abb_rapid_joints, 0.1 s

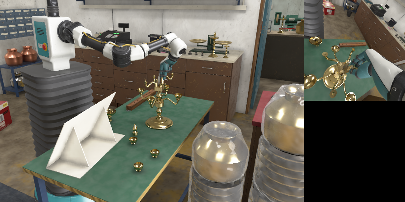R joints 20 71 75 104 -101 -66, 377 -541 303, -15 4 -99, 45 89 -3, 6, tips 16 36 125, 22 61 127, 4 53 125, -10 38 59, -21 38 54. Torso joints 396. Base. Camera -760 -1500 740, 68 63 -37, 68 -74 -1
MoveAbsJ [20.4,70.9,75.3,103.6,-100.8,-66.5], vmax, fine, tool0;
g_MoveTo 6.0;
Set_thumb [16.3,36.2,125.4];
Set_index [21.7,61.1,127.0];
Set_middle [4.1,53.3,125.2];
Set_ring [-9.6,37.6,58.9];
Set_little [-21.3,37.6,54.1];
Set_torso [395.8];
Set_base [0.0,0.0,0.0];

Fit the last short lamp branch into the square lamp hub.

MoveAbsJ [19.9,71.3,75.8,104.1,-100.3,-66.4], vmax, fine, tool0;
g_MoveTo 0.0;
Set_thumb [15.8,45.1,122.8];
Set_index [20.8,56.9,125.4];
Set_middle [4.2,48.2,122.7];
Set_ring [-9.7,37.5,58.6];
Set_little [-20.8,38.2,54.9];
Set_base [-0.1,-0.3,0.0];
